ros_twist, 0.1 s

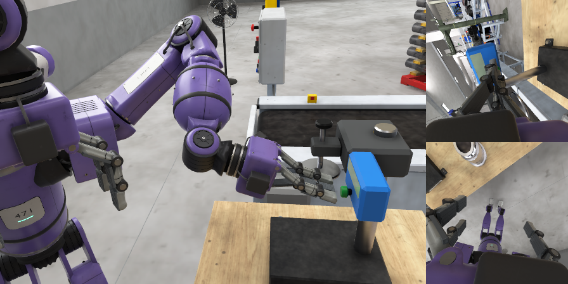R 485 49 1345, 0 0 -100, 0 -100 0, 128. L 565 486 1227, 68 67 -31, -22 -22 -95, 0. Camera 880 29 1621, -73 49 -47, 58 81 -7

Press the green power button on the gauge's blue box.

right_twist: {linear: {x: 0.000, y: 0.000, z: 0.000}, angular: {x: 0.00, y: 0.00, z: 0.00}}
right_gripper: {position: 0.128}
left_twist: {linear: {x: 0.011, y: 0.026, z: 0.009}, angular: {x: 0.00, y: 0.00, z: 0.00}}
left_gripper: {position: 0.000}
